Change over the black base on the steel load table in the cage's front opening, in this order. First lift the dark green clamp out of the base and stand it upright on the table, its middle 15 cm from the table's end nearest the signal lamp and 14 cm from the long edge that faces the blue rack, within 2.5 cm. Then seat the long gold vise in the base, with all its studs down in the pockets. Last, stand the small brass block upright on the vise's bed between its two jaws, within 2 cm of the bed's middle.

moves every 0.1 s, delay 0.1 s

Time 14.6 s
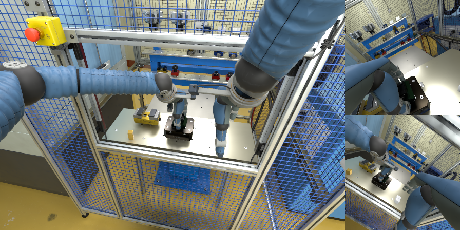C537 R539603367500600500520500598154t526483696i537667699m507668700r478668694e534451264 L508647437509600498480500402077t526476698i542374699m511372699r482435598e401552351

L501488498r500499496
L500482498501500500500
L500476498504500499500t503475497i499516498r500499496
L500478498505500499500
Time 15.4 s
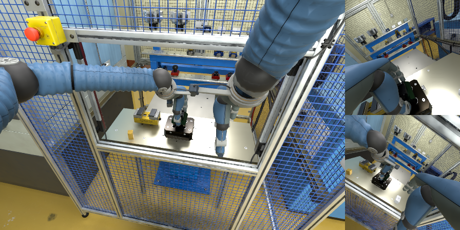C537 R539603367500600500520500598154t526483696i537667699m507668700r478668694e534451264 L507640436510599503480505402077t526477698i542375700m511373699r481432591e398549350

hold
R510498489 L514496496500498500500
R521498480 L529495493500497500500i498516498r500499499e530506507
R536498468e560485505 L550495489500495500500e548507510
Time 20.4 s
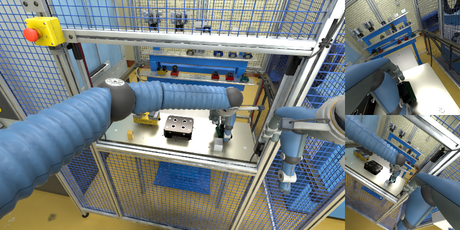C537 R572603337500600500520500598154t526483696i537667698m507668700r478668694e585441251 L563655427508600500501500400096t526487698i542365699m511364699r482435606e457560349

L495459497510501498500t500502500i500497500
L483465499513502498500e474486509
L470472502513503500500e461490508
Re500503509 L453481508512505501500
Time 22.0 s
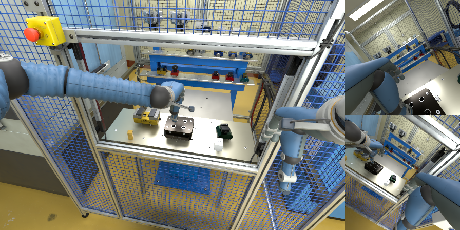C537 R573602337500600500520500598154t526483696i537667698m507668700r478668694e586441251 L498633445508593537483538409102t526489698i542361700m511361700r482435606e388545348

L434497517e460498483
L435499517e464499483
L437499516e467499483
L447499513
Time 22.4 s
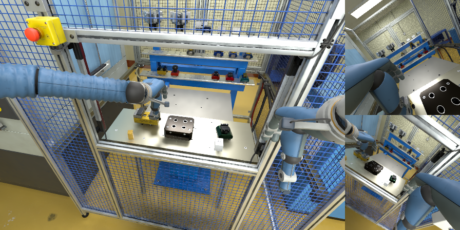C537 R573603337500600500520500598154t526483696i537667698m507668700r478668694e586441252 L475633452508593536483537409102t526489698i542361700m511361700r482435606e373544341

L459497510
L477498505
hold
L499498499
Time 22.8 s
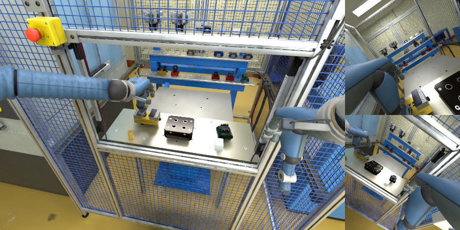C537 R573603337500600500520500598154t526483696i537667698m507668700r478668694e587441252 L462634455508593536483537409102t526489698i542361700m511361700r482435606e368544337

hold
hold
hold
L500498498
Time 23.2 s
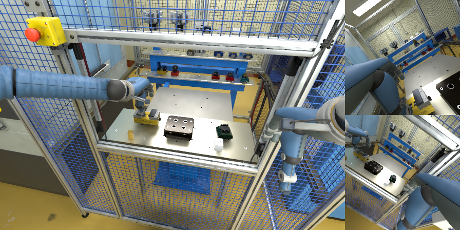C537 R573603337500600500520500598154t526483696i537667698m507668700r478668694e586441252 L462634455507593536483537409102t526489698i542361700m511361700r482435606e368544338

hold
L502498498
hold
hold
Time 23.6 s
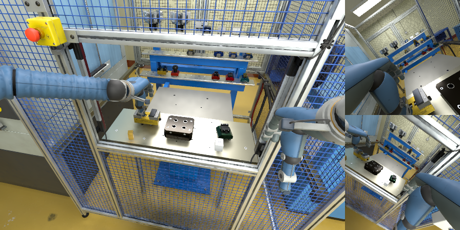C537 R573603337500600500520500598154t526483696i537667698m507668700r478668694e586441252 L462634455507593536483537409102t526489698i542361700m511361700r482435606e368544338

hold
hold
Le503507503
Re497502506 Le501516500
Le499523499
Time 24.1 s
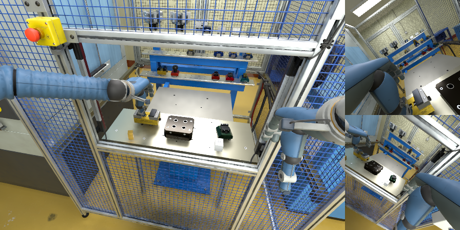C537 R573603337500600500520500598154t526483696i537667698m507668700r478668694e586441252 L462633455507593536483537409102t526489698i542361700m511361700r482435606e367545337

Le497527497
Le498527497
Le499528497
Le501527498
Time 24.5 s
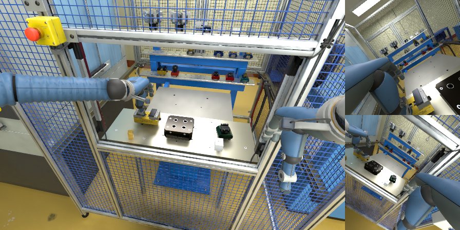C537 R573603337500600500520500598154t526483696i537667698m507668700r478668694e586441252 L462633455507593536483537408102t526489698i542361700m511361700r482435606e365553336

Le501523498
hold
hold
hold
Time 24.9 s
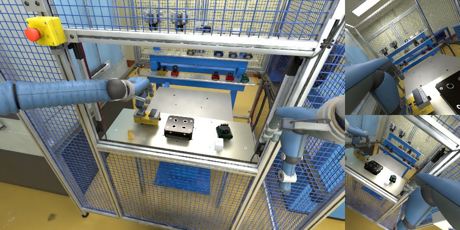C537 R573603337500600500520500598154t526483696i537667698m507668700r478668694e586441252 L462633455507593536483537409102t526489698i542361700m511361700r482435606e364558335

hold
L503507500495499505500
L504515502490499510500
L506522503485498514500e542489526
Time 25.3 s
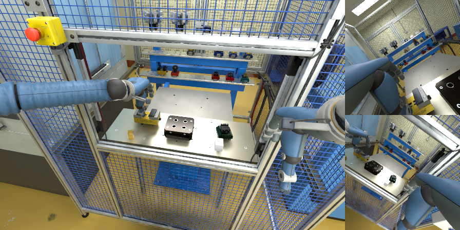C537 R573602337500600500520500598154t526483696i537667698m507668700r478668694e586441252 L462637456501596530482529406102t526489698i542361700m511361700r482435606e368557337

L506523503484498516500
L506524502484497516500
L506523501485498516500
L505523500488498513500
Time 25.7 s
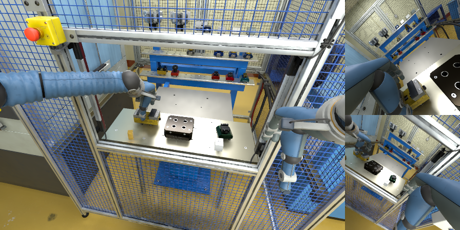C537 R573603337500600500520500598154t526483696i537667698m507668700r478668694e585441252 L462646456485598512481509402102t526489698i542361700m511361700r482435606e383553345

R500499498 L504522499492499510500
L502522499
L501520498
L500514498501500501500
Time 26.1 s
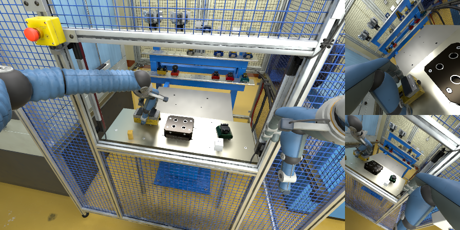C537 R573603337500600500520500598154t526483696i537667698m507668700r478668694e585441251 L462654455476597503481499402102t526489698i542361700m511361700r482435606e393554349

hold
L500500499
Lt500496500i500504500m500504500
Lt500488500i500512500m500512500
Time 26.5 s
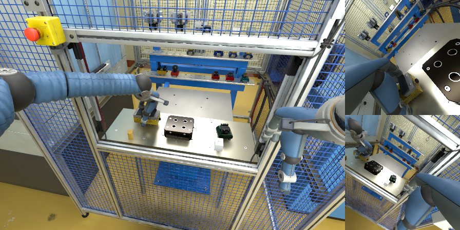C537 R573603337500600500520500598154t526483696i537667698m507668700r478668694e585441252 L462656455476597504481500402098t526487698i542363700m511363700r482435606e393555349

Li500512500m500512500
Lt500489500i500512500m500512500
Lt500491500i500512500m500513500
Lt500491500i500501500m500502500
